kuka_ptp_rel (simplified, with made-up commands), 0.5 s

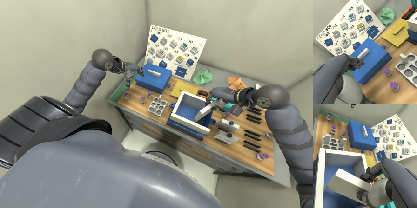R joints 40 37 -42 120 60 -80 4, 453 -81 226, -3 2 -100, 56 83 0, 13, tips 14 30 125, 25 57 127, 6 59 125, -10 42 56, -22 42 51. L joints -2 42 11 134 45 -90 13, 420 318 225, 0 0 -100, -98 17 0, 96, tips 15 12 123, 21 -106 124, 4 -106 125, -13 -107 122, -28 -104 102. Torso joints 810. Base. Camera 109 30 685, 44 23 -87, 45 -89 0

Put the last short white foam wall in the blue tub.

R: PTP_REL {A1 1.90, A2 1.77, A3 0.00, A4 -7.32, A5 15.44, A6 0.12, A7 -24.40}
R: GRIP(0.2)
R: SET_thumb({thumb_x 1.3, thumb_y -0.2, thumb_z -0.9})
L: PTP_REL {A1 0.01, A2 0.00, A3 -0.01, A4 0.06, A5 -0.01, A6 -0.04, A7 0.04}
